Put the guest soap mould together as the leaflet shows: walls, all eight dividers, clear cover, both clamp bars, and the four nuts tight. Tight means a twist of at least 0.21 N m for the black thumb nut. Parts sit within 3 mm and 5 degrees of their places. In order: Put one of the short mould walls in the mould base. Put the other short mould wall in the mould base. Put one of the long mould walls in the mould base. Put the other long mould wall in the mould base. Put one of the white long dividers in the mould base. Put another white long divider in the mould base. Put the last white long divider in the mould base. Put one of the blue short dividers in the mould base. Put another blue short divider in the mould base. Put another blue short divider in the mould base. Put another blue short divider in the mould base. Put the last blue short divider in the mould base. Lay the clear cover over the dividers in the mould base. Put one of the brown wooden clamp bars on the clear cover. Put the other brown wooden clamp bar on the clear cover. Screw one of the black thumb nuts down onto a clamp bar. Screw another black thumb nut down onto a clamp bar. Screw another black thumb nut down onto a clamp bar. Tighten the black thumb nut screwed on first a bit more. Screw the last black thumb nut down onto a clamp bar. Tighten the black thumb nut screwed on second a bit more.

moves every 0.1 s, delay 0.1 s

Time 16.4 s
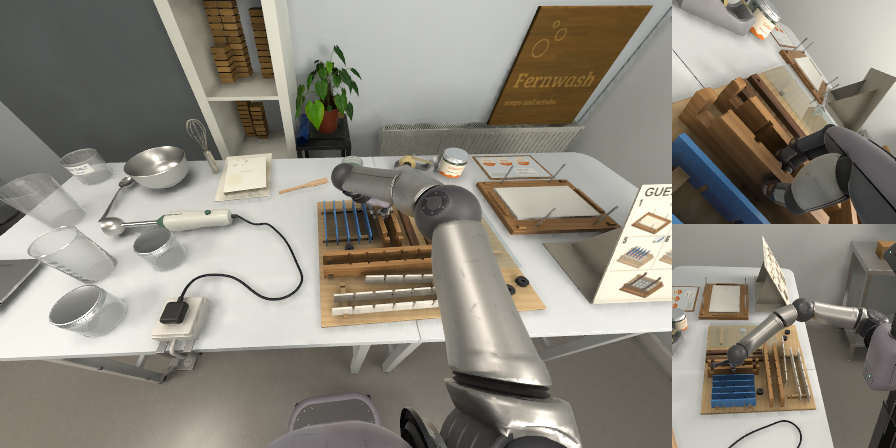C548 R534628372510600501599490508009t512529604i521550606m505551605r491534552e542560308 E494549

R499461499r500500498
R500451498
R505445499500500501500
R512446500500500502500r500501498
R526457502499501505500
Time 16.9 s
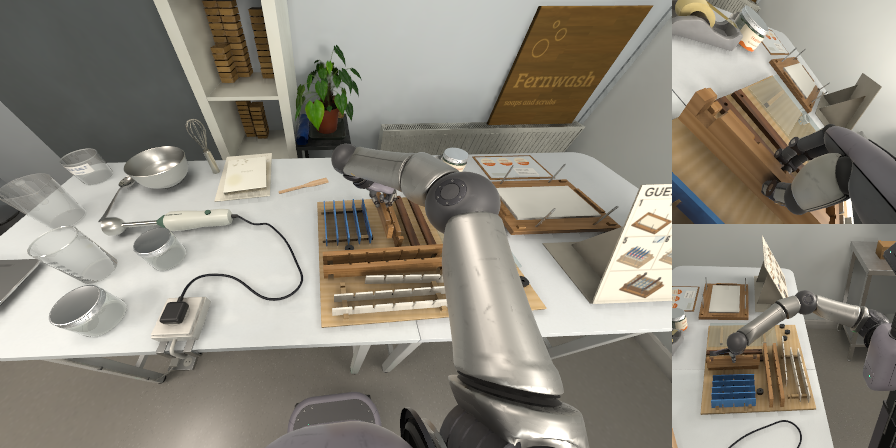C548 R534613372510600501599490508009t512529604i521550606m505551605r491534549e544552306 E494549

R539470504499502506500
R543484504499502507500
R538492504500501505500r500501499
R524497502500501503500
hold
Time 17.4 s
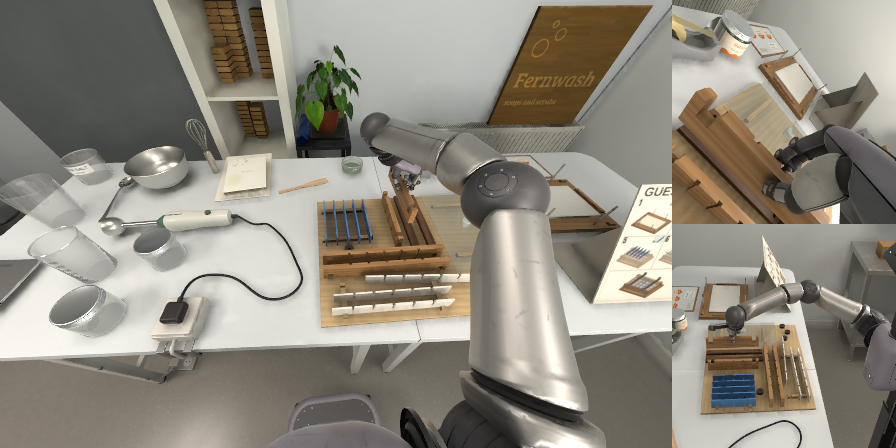C548 R547601374502600499600498506009t512529604i521550606m505551605r491535548e554547302 E494549

R501499499
hold
hold
hold
B501494500
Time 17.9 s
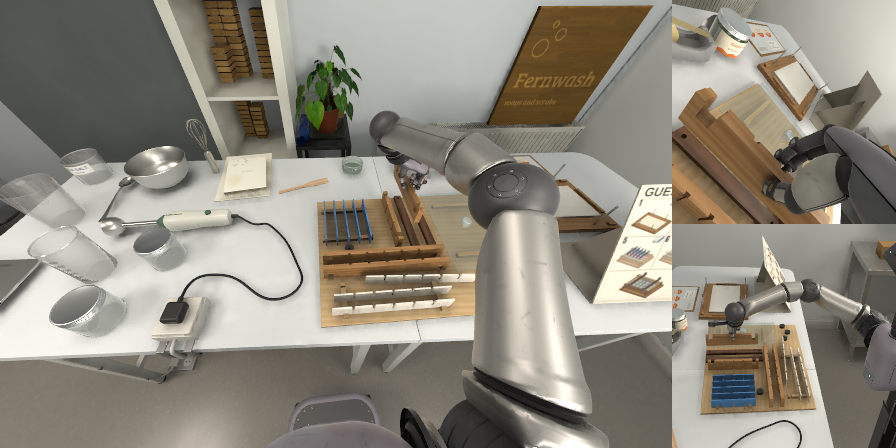C548 R551600374500600499600500506009t512529604i521550606m505551605r491536547e555547302 E494549

B502484500
B504472499
B506461499
B508450499
B509442499
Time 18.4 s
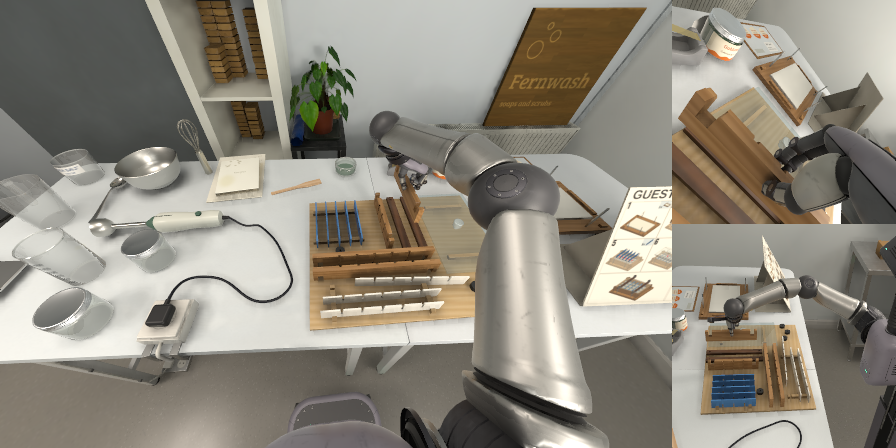C548 R552600375501600500600499506009t512529604i521550606m505551605r491536547e556547303 E494549

B509436499
B510433498
B510431498
B510431498
B510434499
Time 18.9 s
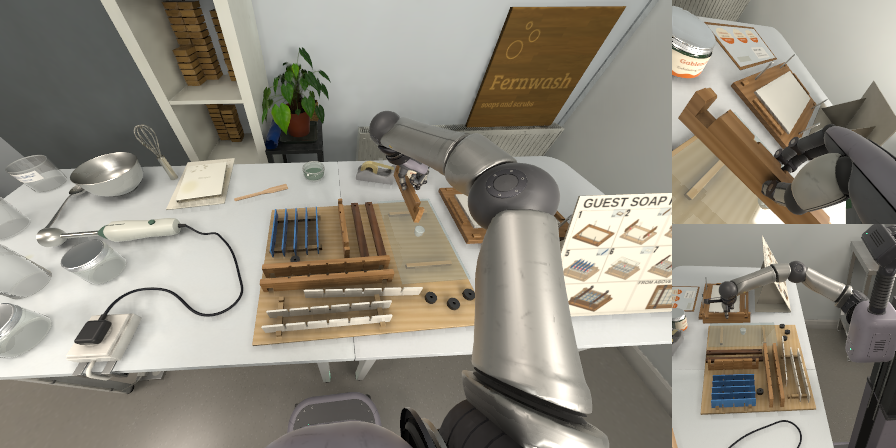C548 R551600374500600499600500506009t512529604i521550606m505551605r491536547e555547302 E494549

B509439499
B508446499
B507454499
B506464499
B504475499
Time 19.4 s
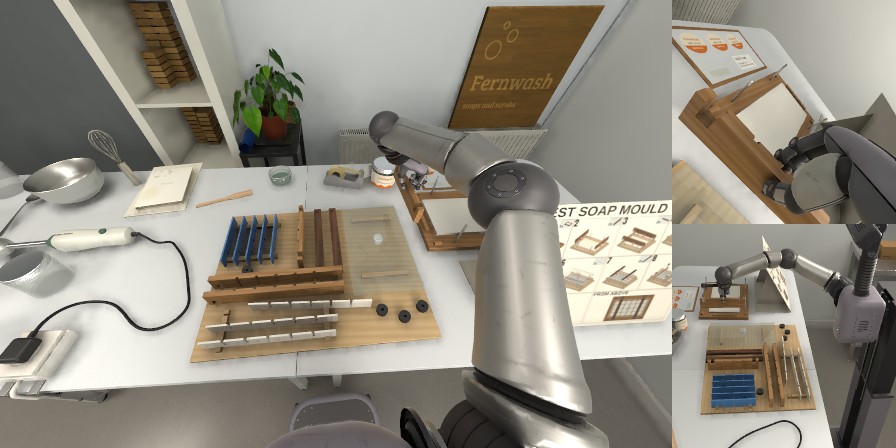C548 R551601374500600499600500506009t512529604i521550606m505551605r491536547e554547302 E494549

B502488500
hold
Ri497488495r500501500
hold
hold
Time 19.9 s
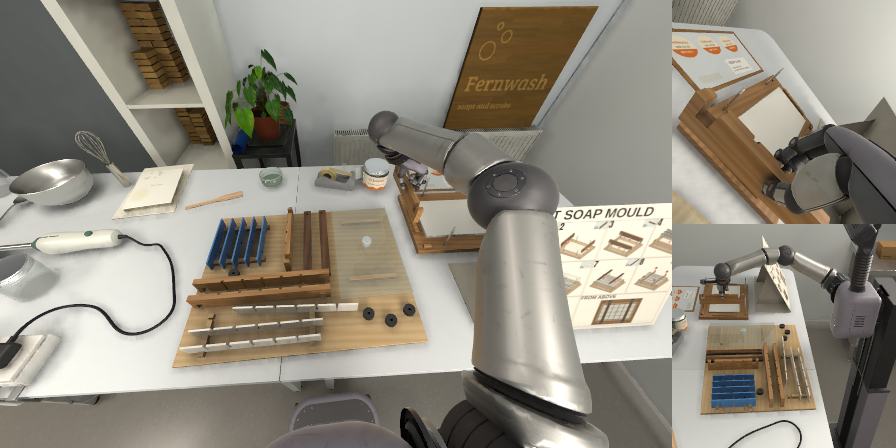C548 R551600374501600499600499506009t512529604i521550606m505551605r491536547e555547302 E494549

hold
hold
hold
R507498499
R518499499
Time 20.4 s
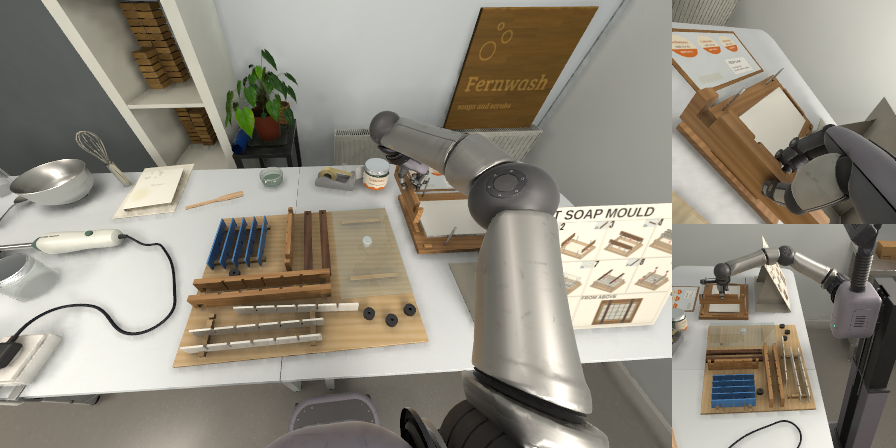C548 R551601374500600499600500506009t512529604i520550606m505550605r491537547e555547302 E494549

R532504500500501500500
R536510500
R532519500
R523526499
R512532499
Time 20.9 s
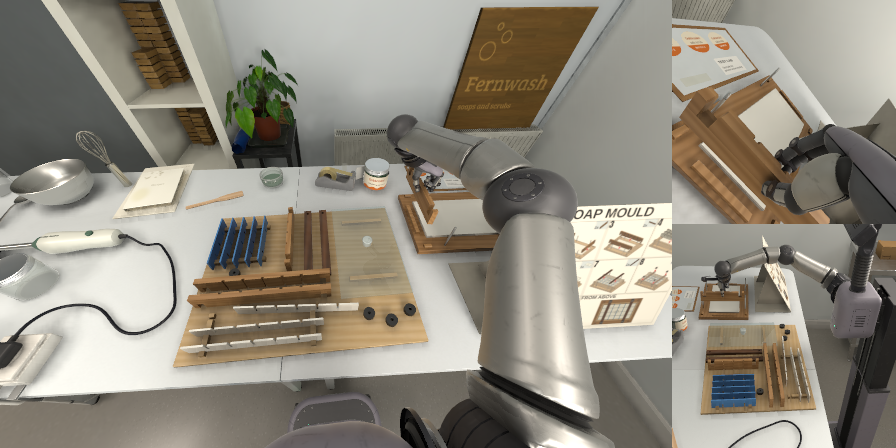C548 R561603375500600499600500505009t512529604i520549606m505550605r491537547e561549301 E494549

R505533499
R501532499
R499527499
R499517499
hold
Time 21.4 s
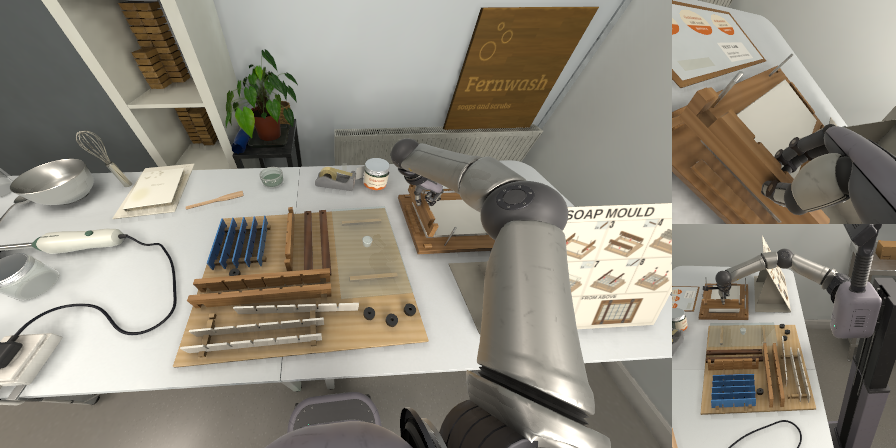C548 R566618375500600499600500505009t512529604i520549606m505550605r491537547e563554302 E494549

R499501499
hold
hold
R499501498501501498500
R499505497501501497500
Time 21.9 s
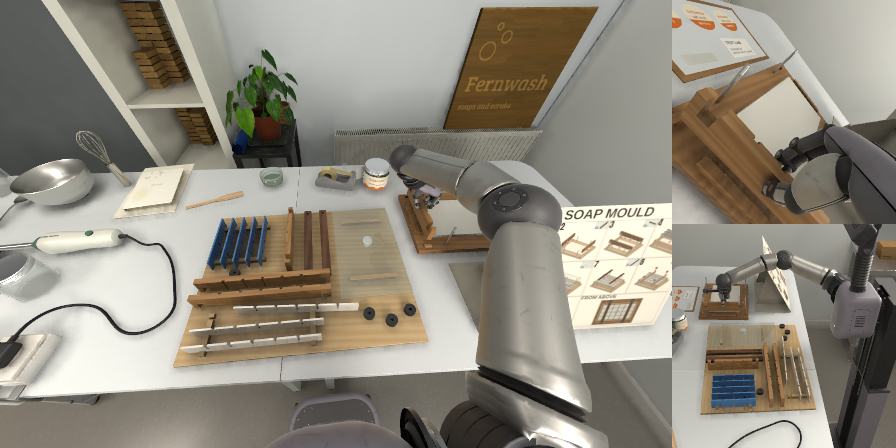C548 R566620375500600499600500505009t512529604i520549606m505550605r491537547e563555303 E494549

R498507497501501497500
R498508497501501498500
R499506498
hold
R500501499
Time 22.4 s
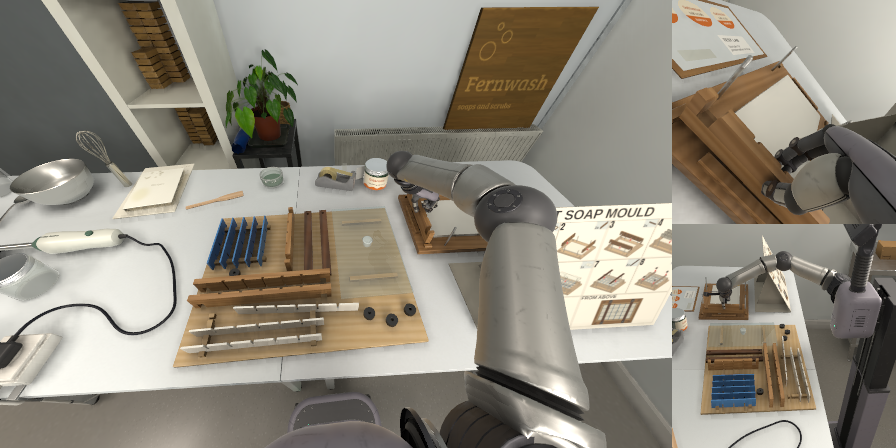C548 R566623374504600501600496503009t512529604i520549606m505550605r491537547e562556303 E494549

R500500499
R499501499
R498501499
R498501499
R498501498
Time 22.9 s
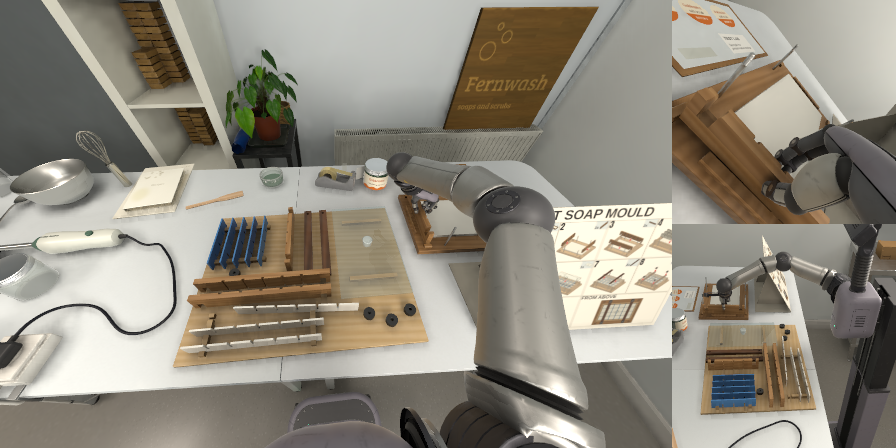C548 R566624375504600501600496503009t512529604i520549606m505550605r491537547e562557303 E494549

R499502498
R499503498
R500502499
hold
hold
R499501499t502514495i499492497m500494497
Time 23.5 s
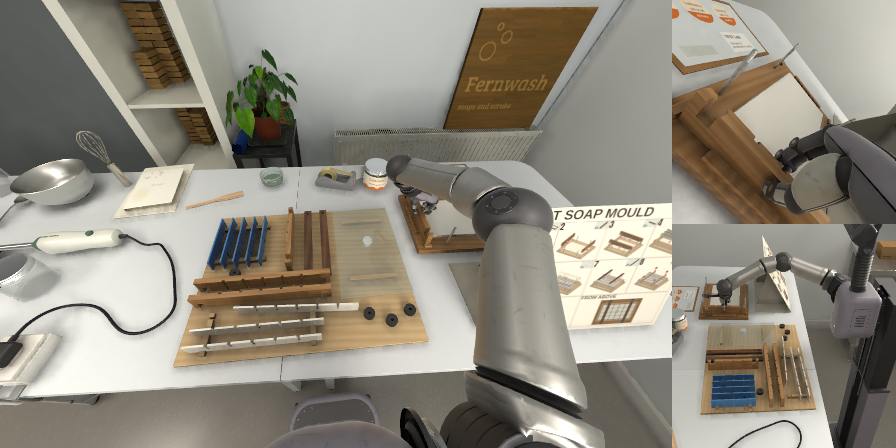C548 R566625375504600501600496503009t512529604i520549605m505550605r491537547e562558304 E494549

Rt501505499i500497499m500498499
Rt500499500i500501500m500501500
R499498499t500498500i500502500m500502500
R499488499t500497500i499503500m500503500
R499474499t500496500i500504500m500504500
R498460499t500493500i500508500m500507500r500499503
R498453498r500498505
R498455498t501496500r500498505
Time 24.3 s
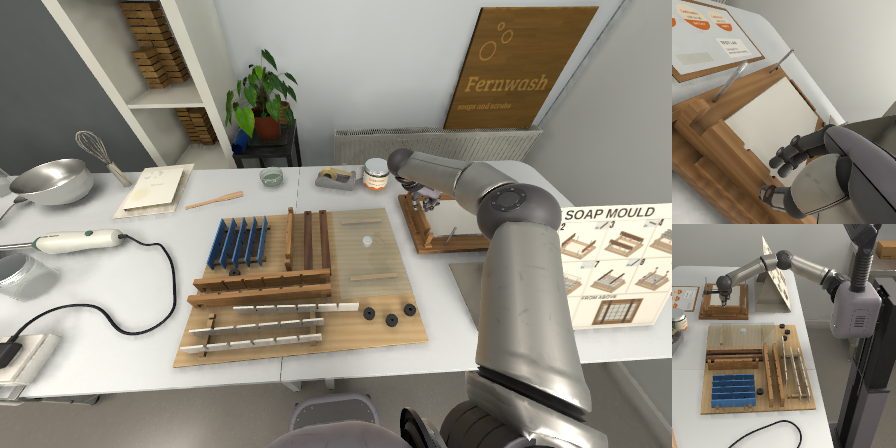C548 R566619374504600501600496503020t512523605i520555606m505555605r491536547e563555302 E494549

R499463499m500502500r500498505
R499478499r500499504
R499489499
hold
hold
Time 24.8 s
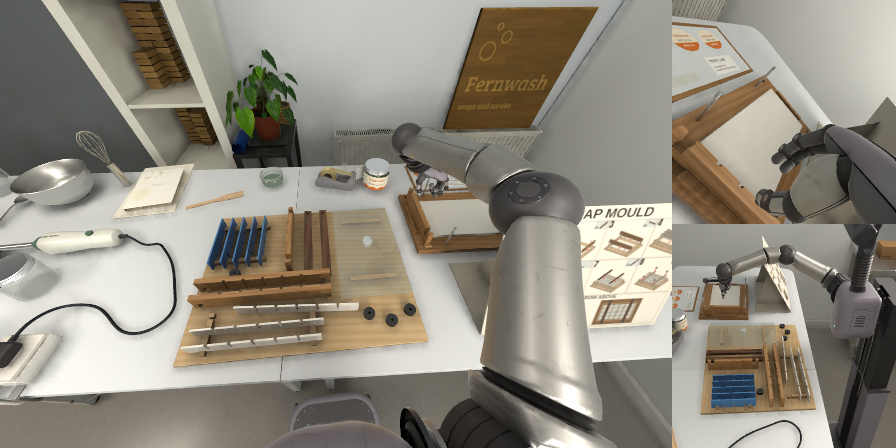C548 R566606374504600501600496503028t513519605i520560606m505560605r491534555e563549301 E494549

hold
B500504500
B500514499
R498499499 B499529499
R495498499500500499500 B499544498
B498555498
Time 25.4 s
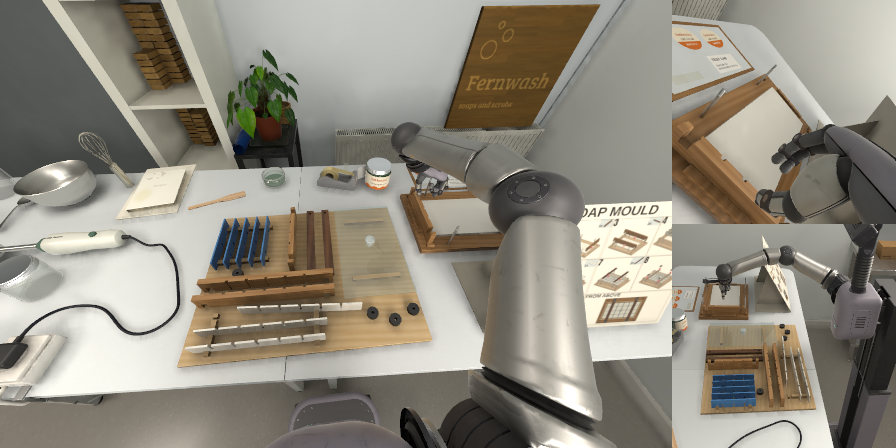C548 R565606374503600501600497503028t513519605i520560606m505560605r491534555e560549300 E494549

B499561498
B499561498
B499557497
B498549498
B499537498
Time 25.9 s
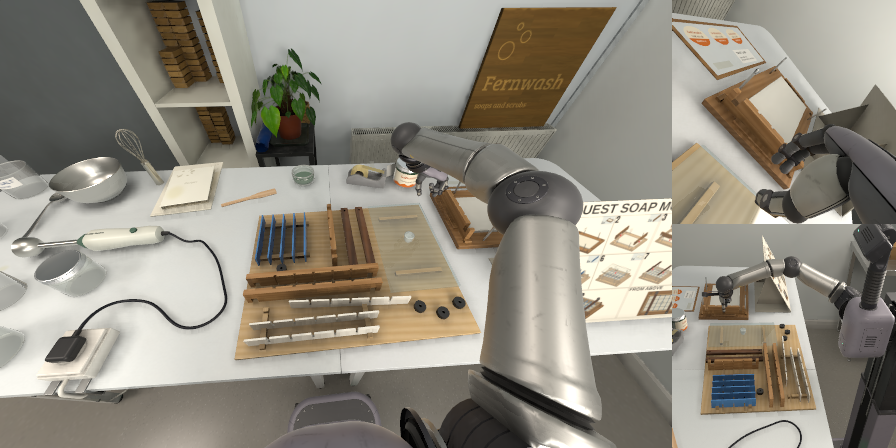C548 R566606374504600501600496503028t513519605i520560606m505560605r491534555e563549301 E494549

B500522499
hold
hold
hold
hold
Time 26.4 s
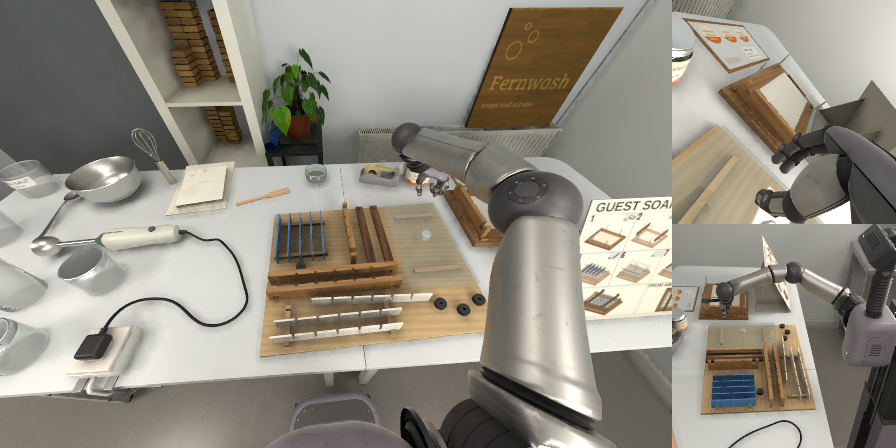C548 R566606374504600501600496503028t513519605i520560606m505560605r491534555e563549301 E494549

hold
hold
hold
hold
R499499499
